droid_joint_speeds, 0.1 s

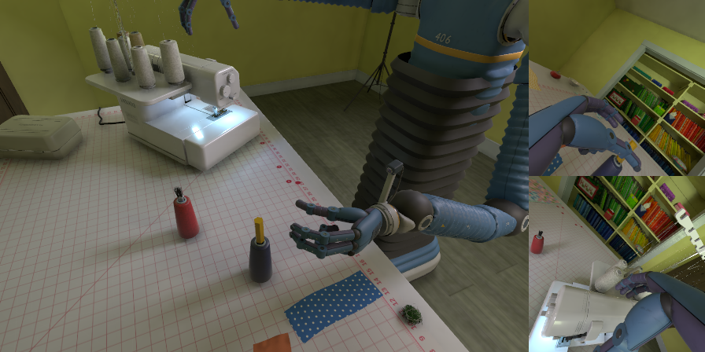R joints 92 41 -72 97 -116 87 -128, 810 -188 383, 0 0 -100, 100 0 0, 116, tips 15 -27 139, 23 111 142, 6 111 142, -11 112 137. L joints 12 21 5 106 15 -23 91, 819 406 184, 82 -57 3, -56 -81 -13, 64, tips 15 -4 143, 24 -84 142, 6 -83 142, -9 -31 69. Torso joints 477. Camera 1022 726 581, -29 -72 -63, -93 38 0

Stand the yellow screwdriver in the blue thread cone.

[0.00, 0.00, 0.00, 0.00, 0.00, 0.00, 0.00, 0.00, 0.000, 0.000, 0.000, 0.000, 0.000, 0.000, 0.000, 0.000, 0.000, 0.000, 0.000, 0.000, -0.01, 0.05, 0.04, 0.10, 0.05, -0.10, 0.02, 0.28, 0.002, 0.034, 0.004, -0.002, -0.031, -0.001, 0.000, -0.037, 0.002, 0.000, 0.000, 0.000, 0.000]
